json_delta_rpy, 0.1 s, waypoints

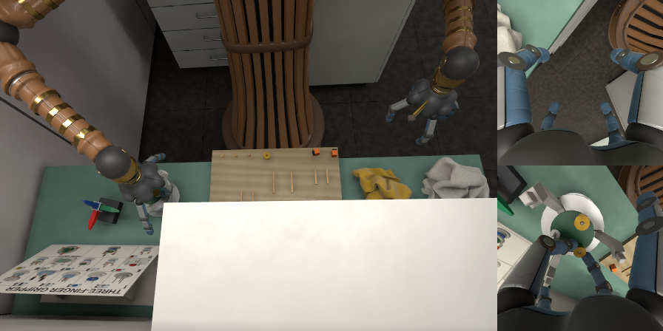R 595 -359 136, 1 0 -100, 4 100 0, 20, tips 0 -20 178, 126 0 172, -1 19 178, -126 0 173. L 340 499 109, 0 0 -100, -1 -100 0, 150, tips 0 85 179, 85 0 179, 0 -84 179, -84 0 179. Base. Camera 861 50 1125, -33 -10 -94, -1 99 -10

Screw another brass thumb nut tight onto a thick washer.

{"right": {"position": {"x": -0.7, "y": 0.6, "z": 0.3}, "rotation": {"roll": 0.3, "pitch": 0.2, "yaw": -34.2}, "grip": 0.03, "thumb": {"thumb_x": 0.0, "thumb_y": 9.2, "thumb_z": -4.7}, "index": {"index_x": -8.2, "index_y": 0.0, "index_z": 4.0}, "middle": {"middle_x": 0.4, "middle_y": -14.1, "middle_z": -7.6}, "ring": {"ring_x": 7.2, "ring_y": 0.0, "ring_z": 3.1}}, "left": {"position": {"x": 0.1, "y": 0.5, "z": -0.3}, "grip": 0.76, "thumb": {"thumb_x": 0.0, "thumb_y": 0.2, "thumb_z": 0.0}, "index": {"index_x": -0.1, "index_y": -0.1, "index_z": 0.0}, "middle": {"middle_x": 0.0, "middle_y": -0.4, "middle_z": 0.0}, "ring": {"ring_x": -0.4, "ring_y": 0.0, "ring_z": 0.0}}, "base": {"forward": 0.0, "left": -0.2, "turn_left": 0.0}}
